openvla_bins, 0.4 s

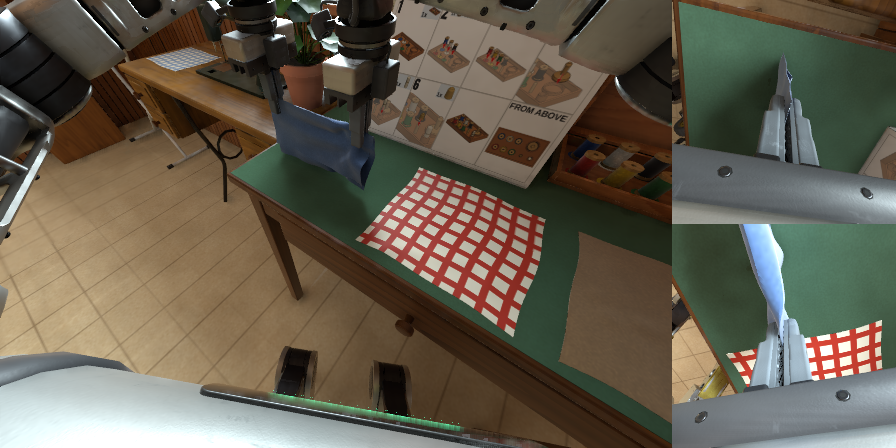R 39 -145 376, 4 58 81, 61 -66 44, 3. L -118 -238 449, 4 57 82, 61 -66 44, 2. Base. Head 8 52. Camera 1101, 0 -62 -79

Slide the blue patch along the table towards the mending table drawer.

114 151 125 137 132 121 13 112 152 124 139 132 121 0 128 128 128 128 128
